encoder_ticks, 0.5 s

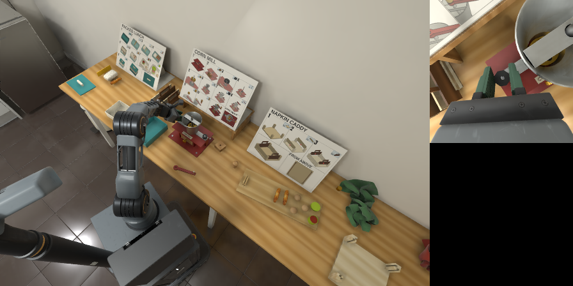R joints 40 38 97 -65 42 -70, 404 -441 121, -14 -67 -73, -98 20 0, 29. Torso joints 530. Base. Camera -311 -67 1121, 39 -36 -85, -61 -79 5
2508,2479,3150,1310,2521,1256,29,530,0,0,2048

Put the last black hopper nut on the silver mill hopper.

2508,2494,3151,1292,2514,1279,0,530,0,0,2048
